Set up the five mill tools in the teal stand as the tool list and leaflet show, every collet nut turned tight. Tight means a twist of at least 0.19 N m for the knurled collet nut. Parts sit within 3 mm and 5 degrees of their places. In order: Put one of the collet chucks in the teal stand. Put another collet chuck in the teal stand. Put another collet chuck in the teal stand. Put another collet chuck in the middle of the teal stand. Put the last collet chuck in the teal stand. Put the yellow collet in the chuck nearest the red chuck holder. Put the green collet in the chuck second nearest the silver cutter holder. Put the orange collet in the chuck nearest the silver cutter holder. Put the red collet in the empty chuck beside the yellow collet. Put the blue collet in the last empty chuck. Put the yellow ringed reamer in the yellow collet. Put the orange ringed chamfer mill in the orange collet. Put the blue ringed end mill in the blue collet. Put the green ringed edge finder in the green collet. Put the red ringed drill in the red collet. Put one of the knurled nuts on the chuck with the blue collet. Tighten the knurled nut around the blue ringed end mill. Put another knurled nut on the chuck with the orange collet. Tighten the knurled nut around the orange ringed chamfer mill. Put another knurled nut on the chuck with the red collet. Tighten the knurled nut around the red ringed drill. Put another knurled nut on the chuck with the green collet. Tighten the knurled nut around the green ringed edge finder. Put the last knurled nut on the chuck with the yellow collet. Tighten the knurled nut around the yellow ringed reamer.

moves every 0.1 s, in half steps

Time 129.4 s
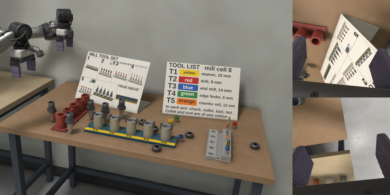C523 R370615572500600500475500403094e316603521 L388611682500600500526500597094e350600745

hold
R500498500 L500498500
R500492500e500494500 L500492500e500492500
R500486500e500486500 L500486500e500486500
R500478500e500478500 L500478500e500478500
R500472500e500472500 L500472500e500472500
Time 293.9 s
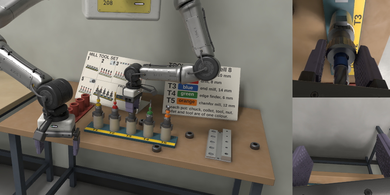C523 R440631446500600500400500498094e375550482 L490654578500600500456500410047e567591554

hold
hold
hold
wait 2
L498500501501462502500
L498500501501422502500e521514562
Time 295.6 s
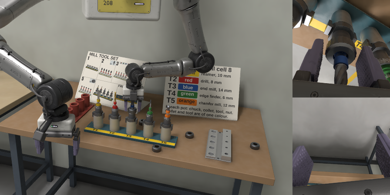C523 R440630446500600500400500498094e375550482 L490654578500600501599500517050e567595603

L499500498497380499500e467492580
L500500500498380501500
L500500500498380501500
L498500501500388500484e452486573
L498500501500420500500
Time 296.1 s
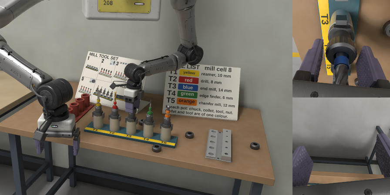C523 R440631446500600500400500498094e375550482 L490654578499600500532500595050e557592624

L500500500499462498500
L500498500500522500500
L499498498500572500500e535512453
L499500498498602501500
L500500500498614501500e547514421
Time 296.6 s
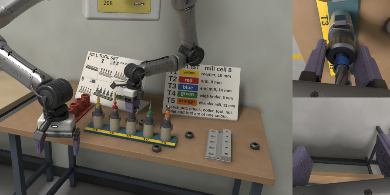C523 R440631446500600500400500498094e375550482 L490654578499600500555500583042e560593619

L500500500500620500500
L500500500500620500500e538508412
L500500500500620500500
L500500500500620500500
L500500500500620500500e521502410
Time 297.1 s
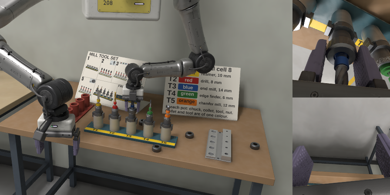C523 R440630446500600500400500498094e375550482 L490654578500600500600500490042e569595597

L501500502500620500500
L501500502500620500500
L503500501502620499500e503494404
L502500499502620499500
L502500499500618500500
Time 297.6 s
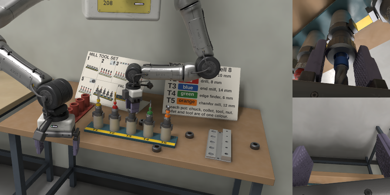C523 R440630446500600500400500498094e375550482 L490654578500600501537500407042e571595573

L502500499500618500500e484484401
L502500499500614500514
L502500499499582498508
L502500499499538498500
L502500499500478500500
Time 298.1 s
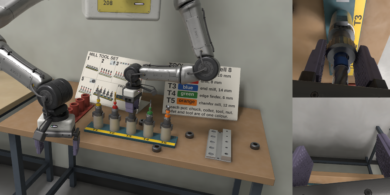C523 R440630446500600500400500498094e375550482 L490654578500600500460500408042e566591554

L502500499500428500500e520512555
L499498503500398500500
L498498501500386500500
L500500500500380500500e513512596
L500500500500380500500
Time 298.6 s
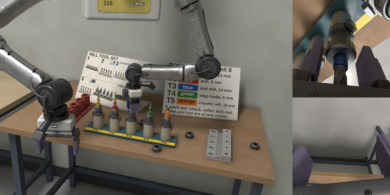C523 R440630446500600500400500498094e375550482 L491654578500600501542501409050e571595574

L497500499500380500500
L498500501500380500500e494504591
L500500500499382498500
L502500499497380499500
L501500502498380501500e478496588
